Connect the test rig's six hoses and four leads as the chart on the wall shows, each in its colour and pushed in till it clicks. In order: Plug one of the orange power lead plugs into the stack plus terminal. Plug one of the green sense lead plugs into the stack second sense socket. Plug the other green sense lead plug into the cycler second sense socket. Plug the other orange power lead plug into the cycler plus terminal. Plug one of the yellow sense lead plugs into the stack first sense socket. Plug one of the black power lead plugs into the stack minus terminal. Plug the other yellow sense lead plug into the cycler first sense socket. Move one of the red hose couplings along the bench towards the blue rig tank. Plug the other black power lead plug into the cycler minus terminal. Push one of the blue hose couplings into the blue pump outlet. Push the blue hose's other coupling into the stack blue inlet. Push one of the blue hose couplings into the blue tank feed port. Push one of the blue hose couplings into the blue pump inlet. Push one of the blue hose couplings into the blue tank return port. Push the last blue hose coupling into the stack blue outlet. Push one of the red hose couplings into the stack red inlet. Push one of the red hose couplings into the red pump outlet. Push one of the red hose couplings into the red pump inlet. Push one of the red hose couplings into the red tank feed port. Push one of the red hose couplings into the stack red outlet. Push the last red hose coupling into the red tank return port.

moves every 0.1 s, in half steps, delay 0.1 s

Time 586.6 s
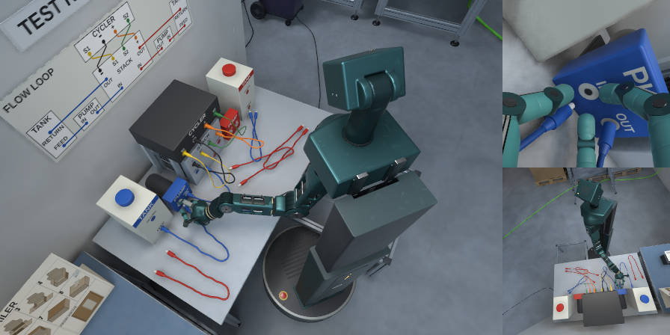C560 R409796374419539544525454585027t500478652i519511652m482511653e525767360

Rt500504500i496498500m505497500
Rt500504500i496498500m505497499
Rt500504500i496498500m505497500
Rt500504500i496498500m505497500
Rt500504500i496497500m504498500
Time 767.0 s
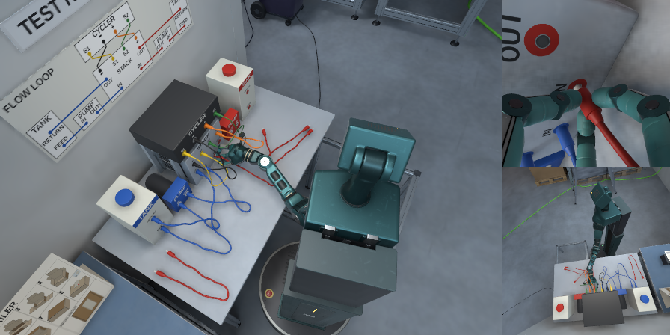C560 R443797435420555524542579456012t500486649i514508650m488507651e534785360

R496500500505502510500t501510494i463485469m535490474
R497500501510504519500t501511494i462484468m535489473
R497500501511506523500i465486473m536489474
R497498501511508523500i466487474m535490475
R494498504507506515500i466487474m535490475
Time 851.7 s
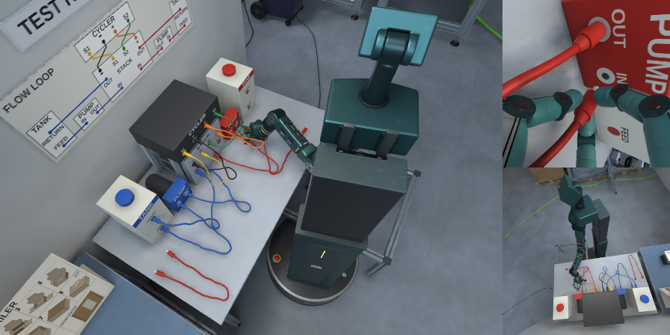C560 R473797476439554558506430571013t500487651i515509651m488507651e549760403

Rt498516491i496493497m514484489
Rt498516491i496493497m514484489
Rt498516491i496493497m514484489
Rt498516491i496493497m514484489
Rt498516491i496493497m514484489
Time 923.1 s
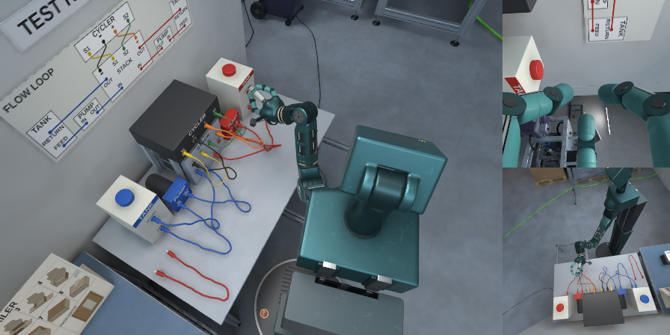C560 R487705445441499581544416532029t500477653i519511652m481511653e537742365

B463500498
B472500499
B483500500
B493500500
hold
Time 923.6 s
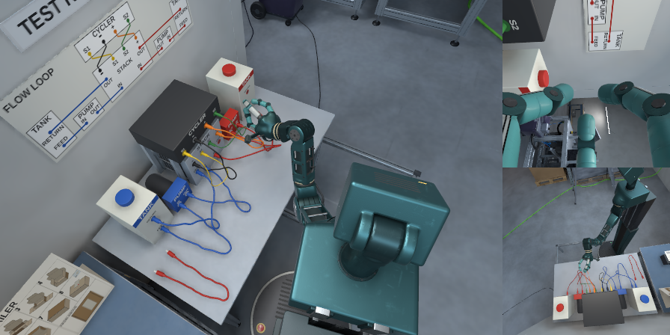C560 R484705430441499581544416531029t500477653i519511652m481511653e532742348

hold
hold
hold
hold
R501504498
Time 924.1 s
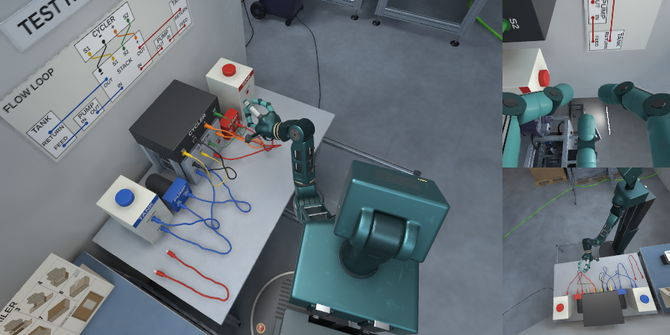C560 R484705431441500581544416532029t500477653i519511652m481511653e532742348

R501518503e500516500
R501534503e500534500
R500546500e500546500
R498554499e500550494
R498550499e500548496
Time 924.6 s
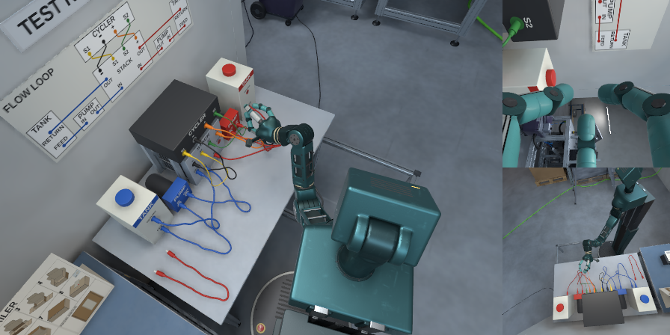C560 R484713431441500581544416532029t500477653i519511652m481511653e533748348

R500544500e501544498
R502542501e500542500
R502542501e500542500
R500540500e499542502
R500536500e499540504
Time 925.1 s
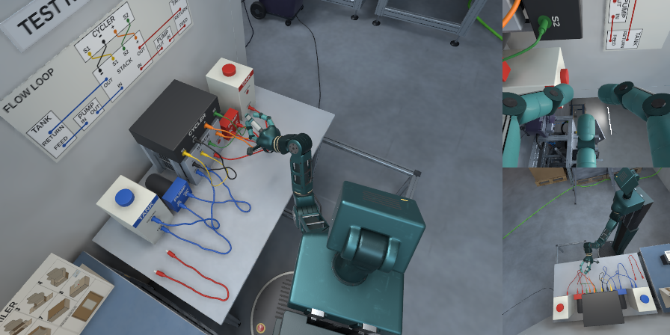C560 R484725431441500581544416532029t500477653i519511652m481511653e533760347

R500530500e499536508
R500516500
hold
hold
hold
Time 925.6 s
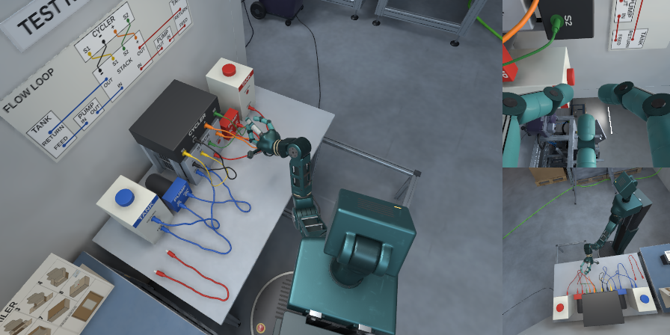C560 R484730431441499581544416531029t500477653i519511652m481511653e532766348

hold
R489496479490498505500
R474490456479496511500
R457482431468494518500
R447480412460492521500
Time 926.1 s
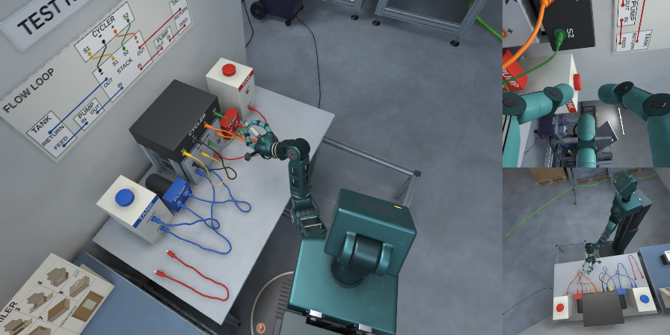C560 R481729425440505580548422541029t500477653i519511652m481511653e531766348

R441478401457492524500
R439478400454490526500
R437480400454490528500
R438484398456488526500
R436490397463486525500
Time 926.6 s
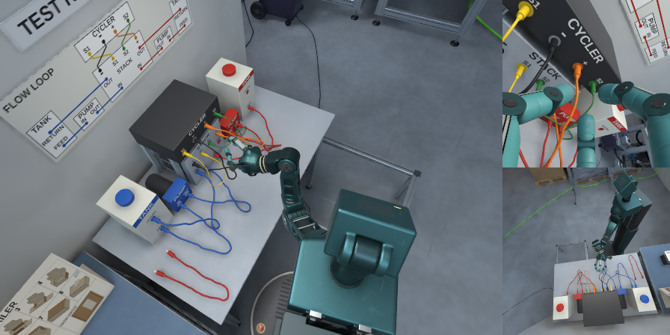C560 R465724399431520570558457569029t500477653i519511652m481511653e524766347

R435498399469484520500
R434508401475482514500
R434516401483480511500
R434524403491478507500
R435530405495478502500
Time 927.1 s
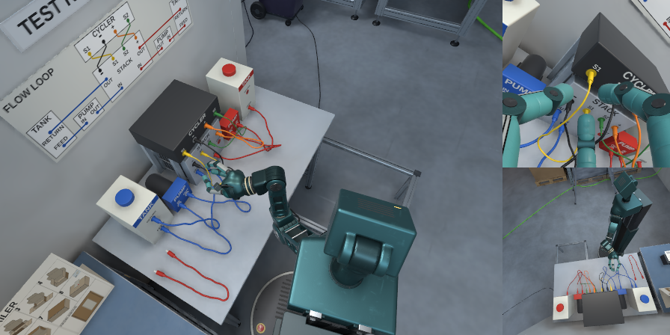C560 R448726372419524553550483585029t500477653i519511652m481511653e515770338

R434534407497476501500
R435538410498476499500
R435544412498476495500
R435548412495478492500
R436552414493478489500
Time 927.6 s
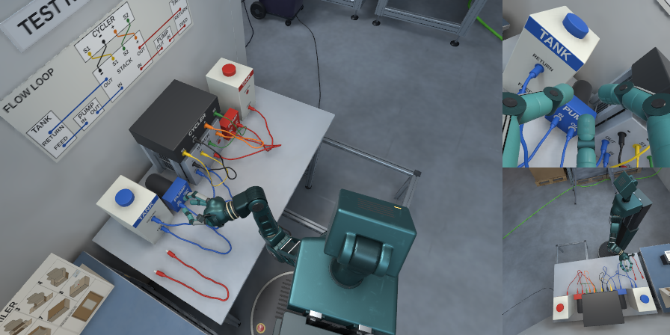C560 R430736347410527535532484594029t500477653i519511652m481511653e510776323

R438560419493480485500
R439564424491482479500
R438568426490482475500
R440570431492484469500
R443572434493484461500
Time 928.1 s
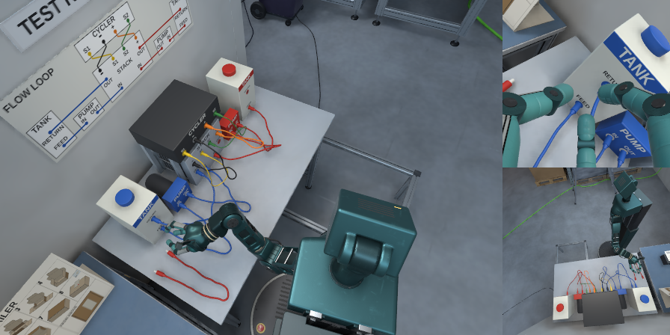C560 R413753326412545517513488598029t500477653i519511652m481511653e503777313

R447572442496486454500
R449574447499488446500
R451574454501490441500
R453572459500490438500
R461562466501492441500
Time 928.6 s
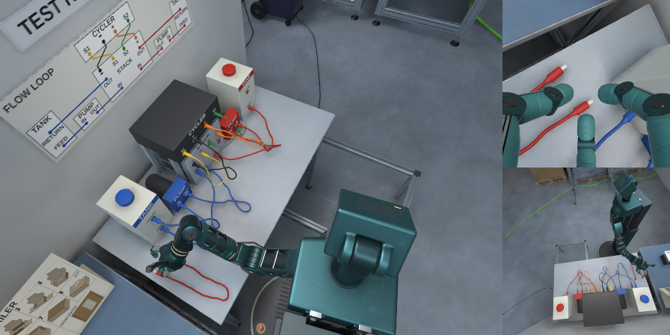C560 R400774311441580508497488599029t500477653i519511652m481511653e487767309

R468556471503494446500
R476546478501496456500
R483538483501496464500
R489524490500498477500
hold
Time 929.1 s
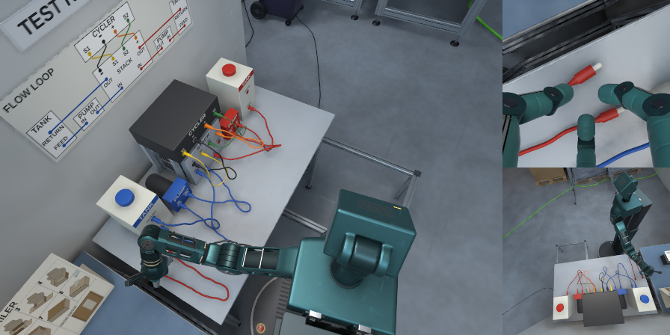C560 R394787305479597508487490599029t500477653i519511652m481511653e468746306

hold
R501500503
hold
R497516503
R490538505500504500500
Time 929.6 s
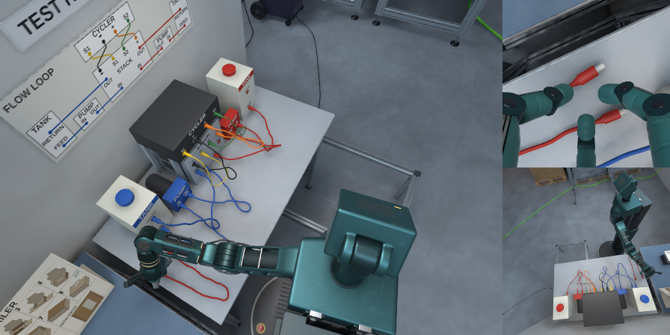C560 R394788305481598508487490599029t500477653i519511652m481511653e466743305

R489552507500506500500
R489556507500506500500
R492554505
R497546503
R500530500
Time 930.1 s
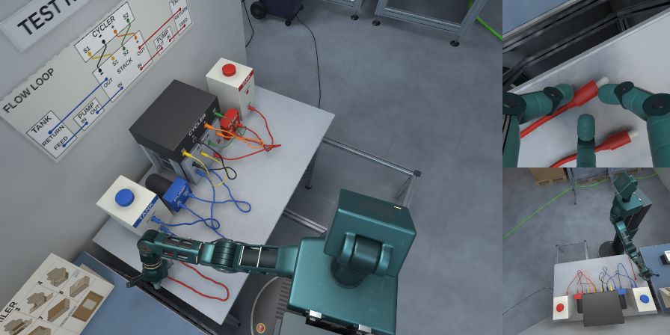C560 R392801306482598508490490599029t500477653i519511652m481511653e465740306

Rt500501500m501500500
R505512498500500500500t500506500i501501501m505497500
R505514498502500501500
R507514498502500501500t500506500i501501501m505497500
R508512496502500501500t500502499i499500500m502499499
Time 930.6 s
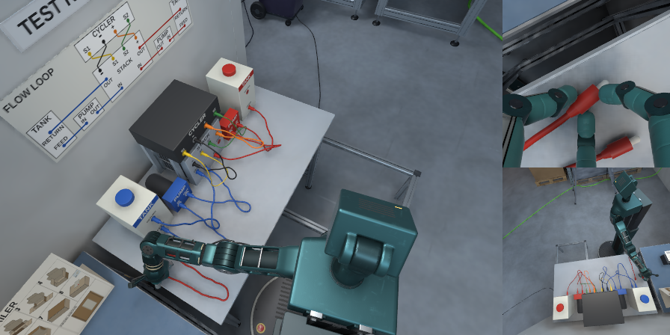C560 R391803306478597509491488599024t500481653i520512652m484509653e466742306

R507512498t500504498i495497499m505497497
R507512498t500505497i493496498m506497496
R507512498499500497500
hold
R507510498503500503500t500506498i493496498m506498498
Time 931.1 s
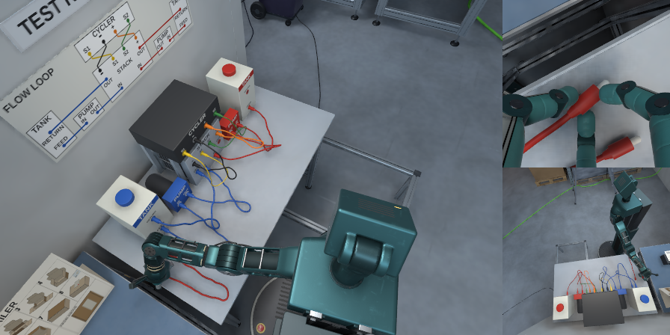C560 R391803306476597510491488599022t500482652i520512651m486508651e468746305

R510510497507500511500m506498498
R510510497512500524500
R512508496517500534500
R512508496520500539500i492496497m507497496
R510510497519500541500t500505497i495498498m508497496
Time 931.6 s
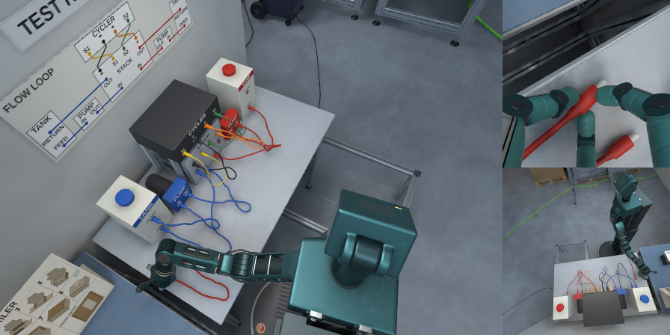C560 R392803306456588519495477597019t500483652i517510651m485508652e478760302

R509510499521500542500
R507510498521500542500m507497497
R508508496518500537500
R507506498514500526500
R504504500509500516500t500504499m507497497
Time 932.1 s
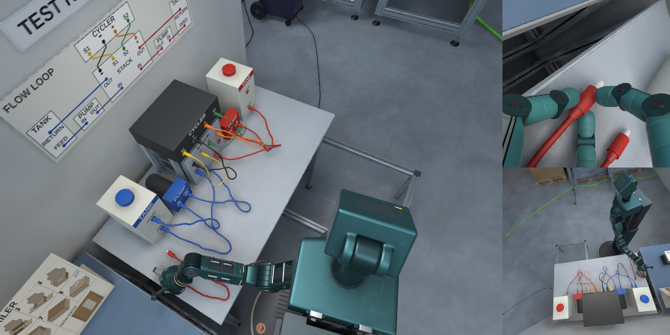C560 R393803305429563531506462592017t500484651i515509650m486508652e497776296

R503504499m507498497
Rm507497497
Rm507498497
Rm507498497
Rm507498497
Rt500502499m503499498
R500502500t500499500m499500500
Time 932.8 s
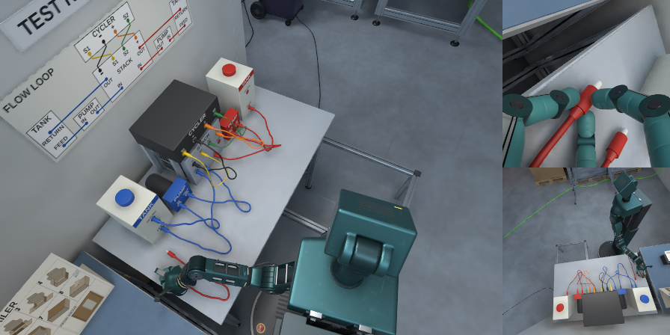C560 R393803305426559533508459591015t500484651i513507649m486508652e501779295

Ri501501500
Rt500498500i502501500m499501500
Rt500497500i503502500m498501500
Rt500496500i504502500m497502500
R503488499499500497500t500495500i502501500m496502500
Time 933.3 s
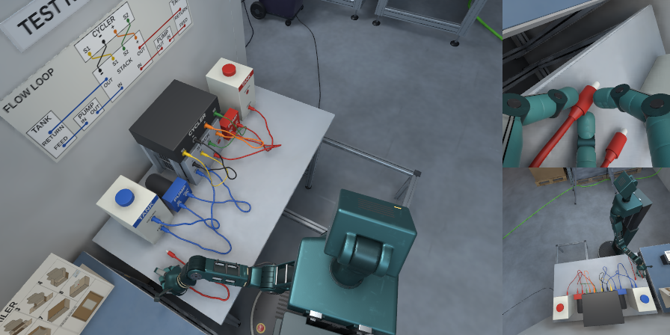C560 R393803305426559533508459591019t500482651i515509649m484509651e501778295

R503466499496500494500t500495501i499500500m496502501
R500452500492500482500t500496501i500500501m496502501
R499456502485498467500t500497501i506504504m498501501
R497462501479496454500t500499501i505503503m501500500
R499466504477496447500t500505498i498499499m507496497
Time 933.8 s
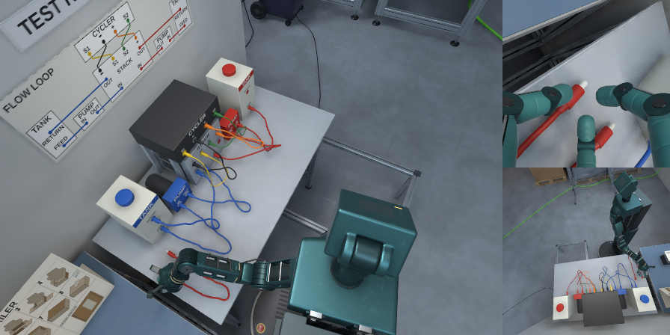C560 R394795305437573527501466594030t500476652i519511651m480512652e493774297

R499470504478496445500t500502500i500500501m501500500
R499472504479496447500t500504499i494497498m505497498
R499476502483498455500t500508497i489493495m511494495
R502482501487498467500t500498501i502501501m497502501
R502490501491498479500t500496502
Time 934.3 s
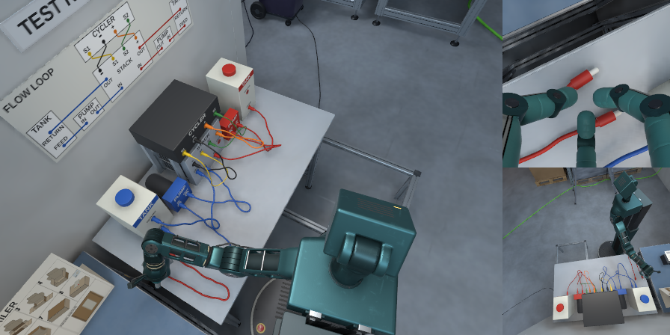C560 R394789305475596510487486598013t500483650i512507649m489507649e471750304

R502496501
hold
hold
R498504499
R493524502500502500500
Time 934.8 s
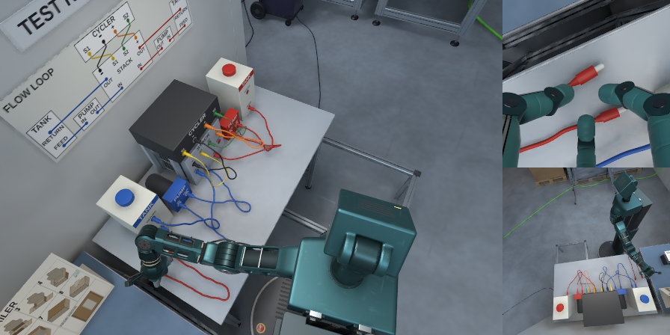C560 R395788305481598507486490598029t500477652i520511652m480511652e467743306

R486544503500504500500
R483554504
R485554505501502503500
R492550504
R497542501
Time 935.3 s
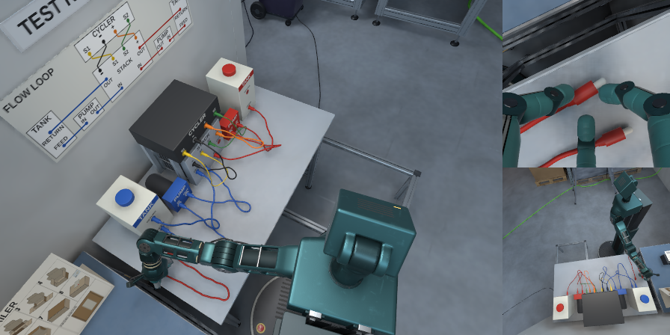C560 R392800306481598508488489599029t500477652i520511652m480512652e466740306

R498522499
Rt500503500m501499500
R504508500t500505500i499500500m503498500
R504508500502500501500t500505500i499500500
R506506500501502503500t500505500m504498500
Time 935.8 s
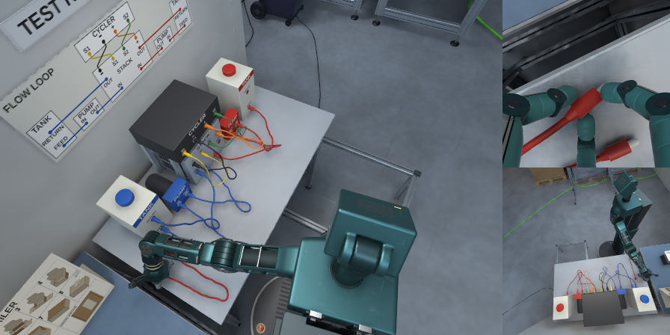C560 R391803306479597508488489599027t500481652i522512653m482511652e465740306

R507506498501502503500m504498500
R506506500502500501500t500499500
Rt500502499i496498498m502499499
Rt500505498i491495497m506497497
R503506499500500500500t500507497i491495496m506496496
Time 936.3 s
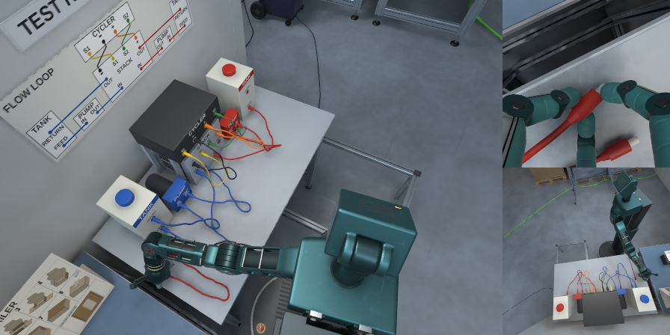C560 R392804306477597510489488599023t500484652i521512652m484509652e467744305

R504506500505500510500
R506506500509500521500t500505498
R509504499514500531500
R509504499518500539500
R510506497518500543500
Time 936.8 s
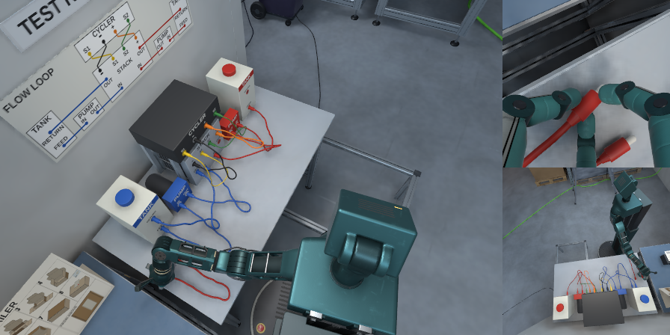C560 R392803306460590516491479597020t500485652i520511652m485509651e475756303

R508506496520500544500
R508506496520502544500
R507506498519502541500
R507506498515500533500
R507504498511500523500
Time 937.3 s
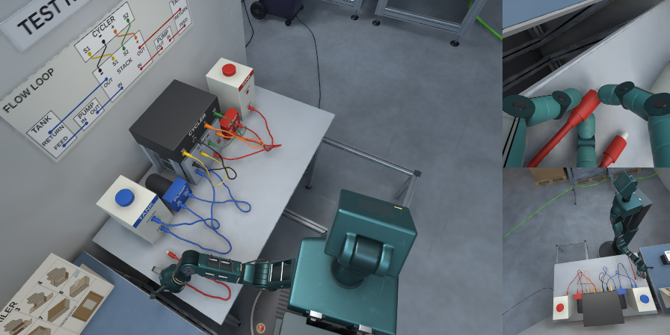C560 R393803306430566529503462593017t500486651i517510650m485508651e495775297

R504502500506500513500t500505498i499499500m506496498
Rm505496498
Rt500503498i502501501m503497499
Rt500503499m502497499
Ri501500501m502497499
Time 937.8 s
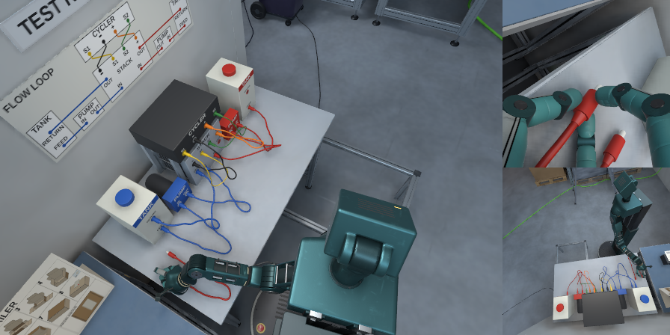C560 R393803306425558532506459591017t500486651i517510651m486508651e501779296

Rm502497499
Ri499499500m503496498
Rt500504499i499499500m503496499
Rt500504498m503496498
Ri499499500m503496499
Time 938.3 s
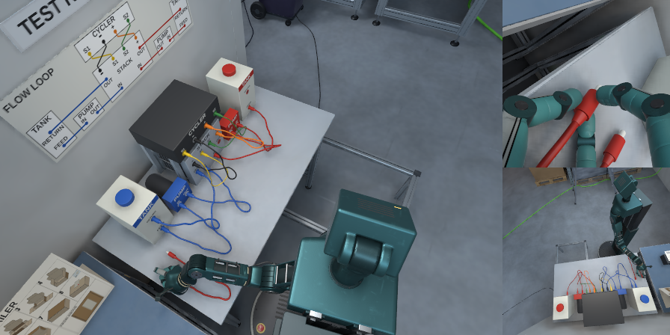C560 R393803306425559531506459591017t500486652i517510652m486508651e501779296

Rm503495499
Rm503495498
Ri500499500m503495498
Ri500499500m503495498
Ri500499500m503495498
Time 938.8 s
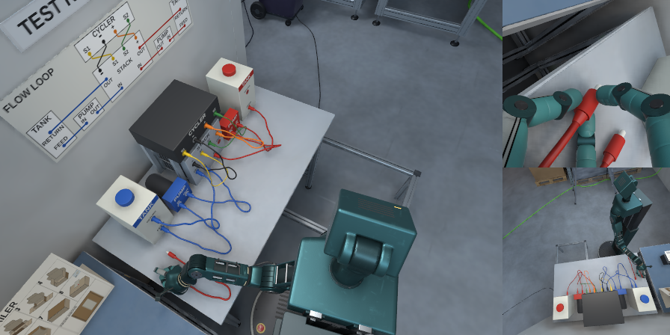C560 R393803306425559532506459591017t500486652i517510652m486508651e501779296

R501494498499498502500t500506497i497497498m505493496
R506474496502494505500t499508496i494495497m507492495
R512448496505490510500i494495497m508491495
R519422494505486515500t499509496i494496497m508491495
R522406493504484518500t499509496m508491495
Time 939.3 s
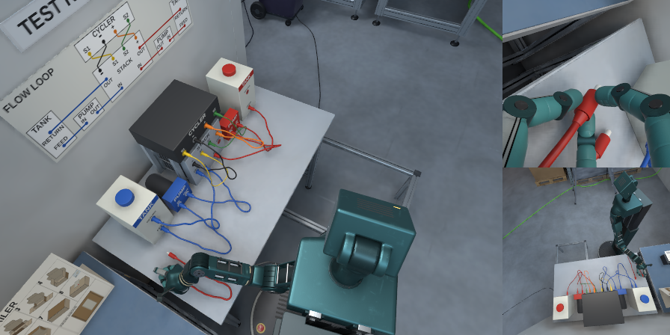C560 R395796305421554529504458591015t500487651i516509651m487508651e503779296

R522398491504484518500t499509496i494496497m508491495
R522398491500488517500t499510495i492495496m510489493
R524398494498490516500t499511494i491494495m511488492
R524398494496492516500t499512494i490493495m512488492
R524396494494494515500t499512494i491493495m512488492
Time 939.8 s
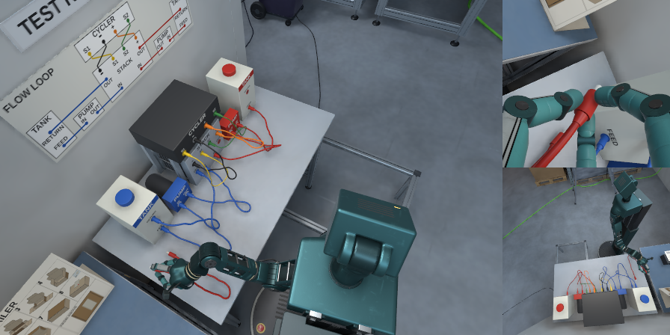C560 R401769302411541519500457590014t500487651i516509651m487508651e504780298

R524396494493496514500t499512494i491494496m512488492
R524398494493496514500t499512494i491494496m512488492
R524398494493496514500t499512494i491494496m512487492
R525398495493494514500t499512494i491494496m512487492
R525398495494494515500t499511495i493495497m510488493
